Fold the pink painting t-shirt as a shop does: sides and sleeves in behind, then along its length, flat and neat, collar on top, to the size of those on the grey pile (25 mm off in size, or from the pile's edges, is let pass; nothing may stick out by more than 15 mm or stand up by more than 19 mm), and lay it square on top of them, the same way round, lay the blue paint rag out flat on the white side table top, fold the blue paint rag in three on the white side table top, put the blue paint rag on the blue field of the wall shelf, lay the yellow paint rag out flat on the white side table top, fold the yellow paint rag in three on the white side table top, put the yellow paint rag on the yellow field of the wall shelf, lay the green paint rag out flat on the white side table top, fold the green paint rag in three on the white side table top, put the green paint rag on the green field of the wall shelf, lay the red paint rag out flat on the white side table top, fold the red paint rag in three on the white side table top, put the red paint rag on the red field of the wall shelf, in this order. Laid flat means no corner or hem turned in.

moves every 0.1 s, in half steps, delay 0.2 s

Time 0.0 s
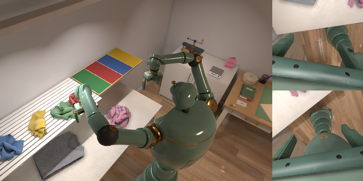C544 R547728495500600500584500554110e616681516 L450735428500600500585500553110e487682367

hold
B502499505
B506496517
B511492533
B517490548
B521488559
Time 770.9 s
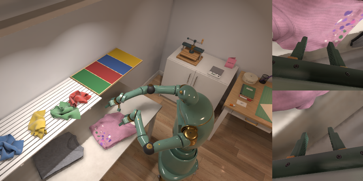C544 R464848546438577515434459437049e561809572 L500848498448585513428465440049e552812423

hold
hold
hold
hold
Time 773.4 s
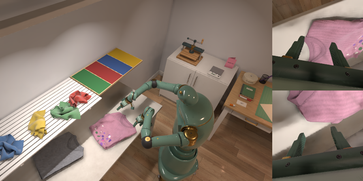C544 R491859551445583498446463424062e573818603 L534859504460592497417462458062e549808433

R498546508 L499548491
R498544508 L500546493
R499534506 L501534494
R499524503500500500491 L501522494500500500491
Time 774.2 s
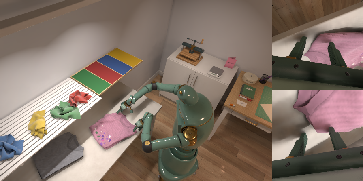C544 R490874553445583498446463424053e575825602 L533874501460592497417463458053e551818431

R496504490 L493502497
R496504490500500500491 L492502495500500500491
R495504492 L491502494
R495502492500500500490 L491502494501500502490
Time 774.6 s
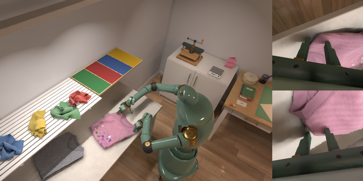C544 R489875551445583498446463424034e574826600 L531875501460592497417463458034e552819430

R495502492500500500490 L492502495501500502490
R495502492501502502492 L492502495500500500492
R496502493501500502492 L492502495500500500492
R496502493500500500495 L493504497500500500495
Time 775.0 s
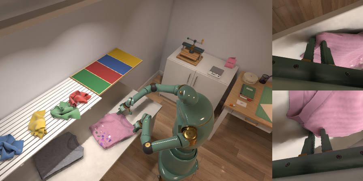C544 R487876549445583498446463425015e573826597 L529876499460591497417462458005e552820428

R499500494 L496502498
hold
R500500500
hold
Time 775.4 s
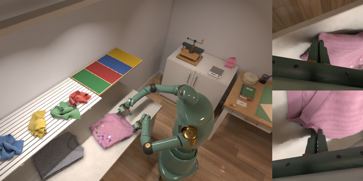C544 R486876547445583499446463425004e572826595 L528877499460592497417463458002e552820428

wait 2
R503492505500498500500 L504494510500498500500
R505486511500496500500 L509486518500494500500
R508478521500496500500 L517476532500492500500
R509472525500494500500 L521472541500490500500
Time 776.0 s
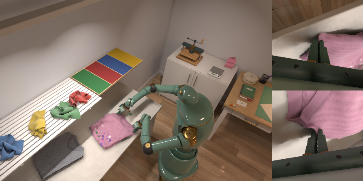C544 R487876548445583498446463424004e572826596 L528876499460592497418463458002e552820429

R510474531500492500500 L523476549500488500500
R509482534502492499500 L526480552503486501500
R509490534502492499500 L527486554503488501500
R508492535502492499500e516488530 L528492553504488500500e502496560
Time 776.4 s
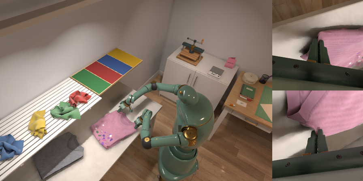C544 R488871553445583496450463422004e574824602 L532871508460592494421463451002e550815439

R508494535502492499500 L528496553504488500500
R509494537503490501500 L528496556504486500500
R511494536502490499500 L526496557503486501500
R511494536502492499500 L527496554502488499500
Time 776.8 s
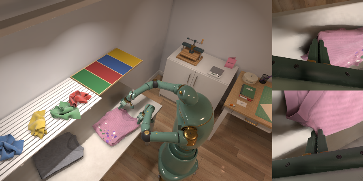C544 R490869562446584493455465418004e579821610 L539869521461592492427464442002e550813455

R508494528502494499500 L520496544502490499500
R505496520 L515496531503494501500
R503498508500498500500 L508498514
hold
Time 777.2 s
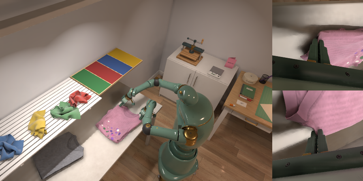C544 R492868569447584492459466415004e582820614 L543869532462592490432465436002e553811466

hold
hold
L501498502
hold
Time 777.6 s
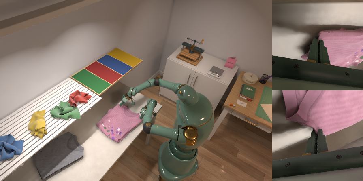C544 R492868569447584491460466415004e582821614 L544869533462592491432465435002e553811466

hold
hold
B498496500
B493488500
L504498502500498500500 B489481500
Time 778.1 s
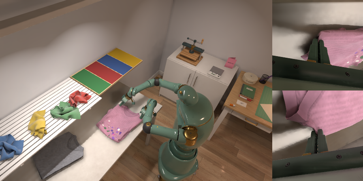C544 R492868569447584491460466415004e582821614 L544869533462592491432465435002e553811467

B485474500
B482467500
B479464500
R501498502 B477460500
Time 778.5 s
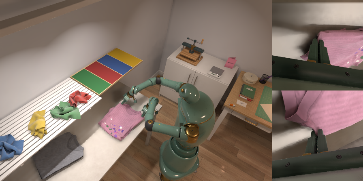C544 R497868577447584491460466415004e588821621 L549869540462592491433466435002e558811474

B477459500
B476458501
B477460500
B480464500
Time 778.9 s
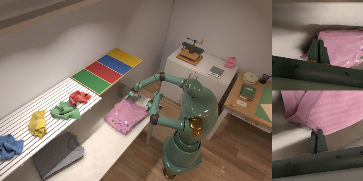C544 R508868593447584491460466415004e599820637 L560869556462592490433466435002e569811490

B483469500
B486476500
B490483500
B495491500
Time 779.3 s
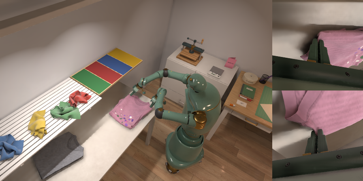C544 R519868608447584491460465415004e609821652 L571869571462592490433465435002e580811505

hold
hold
hold
hold
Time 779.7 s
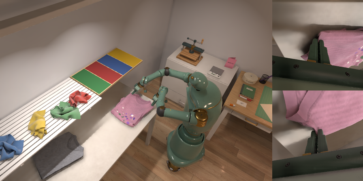C544 R522868612447584491460466415004e612821656 L574869575462592490433465435002e583811509

hold
hold
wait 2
R497488495 L497488495
R493476488501502502500 L494476490503500501500
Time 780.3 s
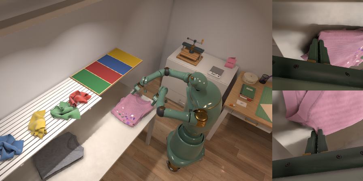C544 R522868612447584491460466415004e612821656 L574869575462592490433466435002e583811509

R487460480504502502500 L487460480
R484448475505504504500 L483450473504498502500
R482440471505504504500 L482442471504498502500
R484442470505504504500 L483440473503500501500
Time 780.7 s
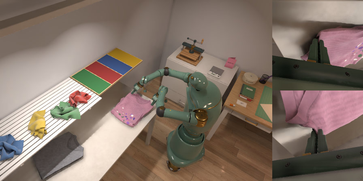C544 R520864609446584493459466415004e610819655 L572864573462592492433466434002e582808506

R485444472505504504500 L483440473504500500500
R482444471505504504500 L482440471506498501500
R482446467507504503500 L483444468506498501500
R479448463507504503500 L482448467506498501500
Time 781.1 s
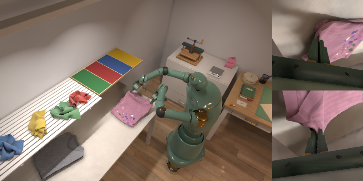C544 R516851603444583497457468415004e605813649 L568851567461592495433468433002e579800498

R477452463509504504500 L479452463509498499500
R477454463512504504500 L477454460512498500500
R477454460514506503500 L478456457512496500500
R476454458514506503500 L478456457512498500500
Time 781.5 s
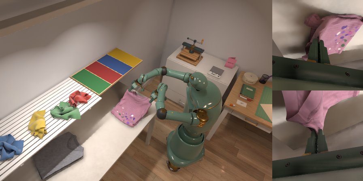C544 R511839595442581505455472415004e597805637 L563838559461592501434472430002e579793484

R478454457512506504500 L475456457512498500500
R478458457512506504500 L475456457512498500500e507504446
R478456457514504503500 L478456457512498500500
R479456459514504503500 L479460459512498500500
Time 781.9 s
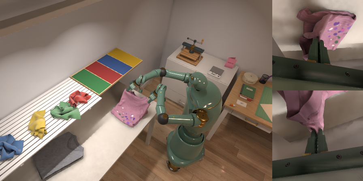C544 R506831587441579514452479415004e593800626 L558830550461592507435478427002e580792475

R483464466509504504500 L482468467510498501500
R488476477507504503500 L488478477507498500500
R494488490 L494490490
hold
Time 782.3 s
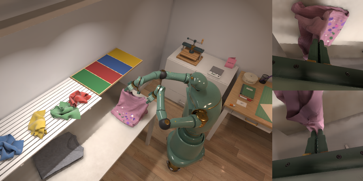C544 R501822578440577523449485415004e590794610 L554822541461591515436485425002e582793464

hold
hold
L502498499
hold
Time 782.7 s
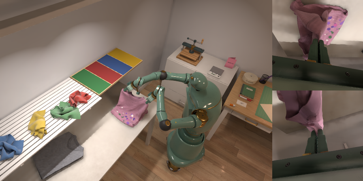C544 R500821577440576524448486415004e590793607 L553821540461591516436485424002e582793463

hold
hold
hold
hold
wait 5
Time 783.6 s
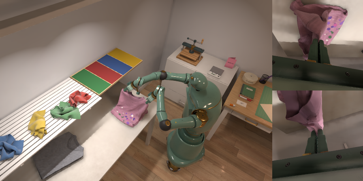C544 R500821577440576524448486415004e590793607 L553820540461591516436485424002e582793463

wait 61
B501502500
B504506500
B507511500
B509516500
B511519500
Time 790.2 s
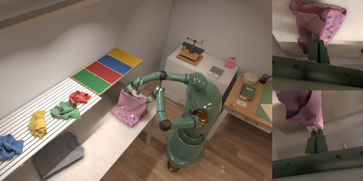C544 R499821575440576524449486415004e590793606 L551820539460590516436485424002e581793462

B513522500
B515526500
B516529500
B517530500
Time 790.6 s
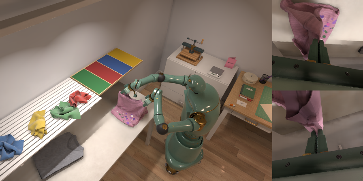C544 R492821566440576524448486415004e582793595 L544820529460591516436485424002e574793451

B519532500
B520533500
B519532500
B518532500
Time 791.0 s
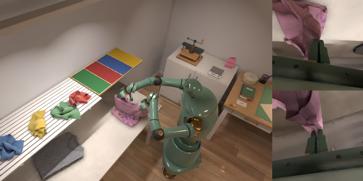C544 R483821552440576524448486415004e573793582 L535821515461591516436485424002e564793438

B518532500
B517529500
B516527500
B514524500
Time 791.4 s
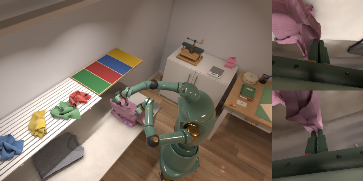C544 R473821539440576524448486415004e564793569 L526820503461590516436486424002e555793425

B513521500
B510517500
B507513500
B505508500
